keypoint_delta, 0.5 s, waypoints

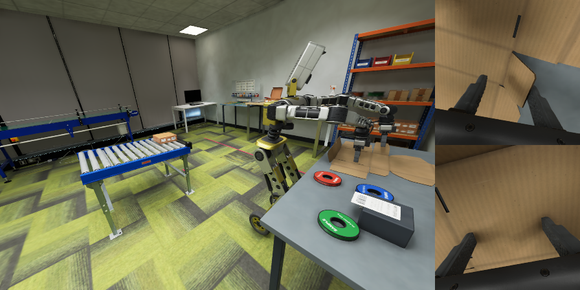R 835 467 863, 5 100 -5, 69 0 72, 99. L 1026 413 918, -1 98 -19, 68 15 71, 60. Base. Camera 1282, -2 36 93, 100 6 0

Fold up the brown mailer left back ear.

R500507500495499497502501503 L488496478522491516528513521 B500500500
